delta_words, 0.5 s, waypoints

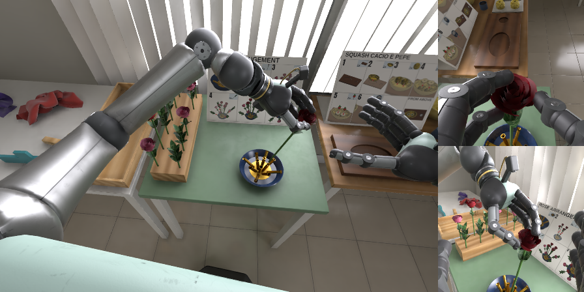R 288 330 286, -73 7 68, 67 -14 73, 126, tips 0 -75 145, 23 74 147, 0 74 147, -23 74 147. L 223 392 394, 81 59 3, -7 14 -99, 44, tips 0 32 145, 23 -7 146, 0 -29 147, -23 -13 146. Base. Camera 738, 0 80 60, 100 0 0

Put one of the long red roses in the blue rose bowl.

R right 0 tipaway 0 L left 1 down 14 tipaway 0 close 15t500491498i500502499m500507498r500503499
